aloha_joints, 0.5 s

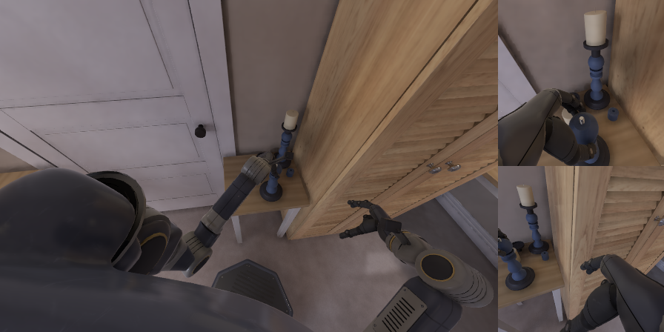R joints -5 -7 26 131 33 -88 10, 382 -188 983, 9 49 -87, 98 -18 0, 96, tips 15 -12 123, 23 106 124, 6 106 125, -10 40 66, -22 39 60. L joints -4 10 -16 103 -12 -69 62, 521 84 920, 25 -41 -88, -85 -53 1, 50, tips 16 -14 125, 24 -79 126, 7 -79 125, -10 -42 56, -22 -41 51. Torso joints 643. Base. Camera 100 28 1496, 55 23 -80, 39 -92 0
[-0.064, 0.168, -0.275, 1.797, -0.211, -1.212, 1.081, 0.53, 0.016, -0.014, 0.125, 0.024, -0.079, 0.126, 0.007, -0.079, 0.125, -0.010, -0.042, 0.056, -0.022, -0.041, 0.051, -0.079, -0.117, 0.455, 2.289, 0.573, -1.533, 0.173, 1.00, 0.015, -0.012, 0.123, 0.023, 0.106, 0.124, 0.006, 0.106, 0.125, -0.010, 0.040, 0.066, -0.022, 0.039, 0.060, 0.643, 0.000, 0.000, 0.000]

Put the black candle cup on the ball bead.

[-0.063, 0.169, -0.275, 1.798, -0.210, -1.214, 1.080, 0.94, 0.016, 0.006, 0.125, 0.024, -0.100, 0.126, 0.007, -0.100, 0.125, -0.010, -0.041, 0.062, -0.021, -0.038, 0.057, -0.079, -0.117, 0.455, 2.289, 0.573, -1.534, 0.173, 1.00, 0.015, -0.012, 0.123, 0.023, 0.106, 0.124, 0.006, 0.106, 0.125, -0.010, 0.040, 0.067, -0.021, 0.039, 0.060, 0.643, 0.000, 0.000, 0.000]
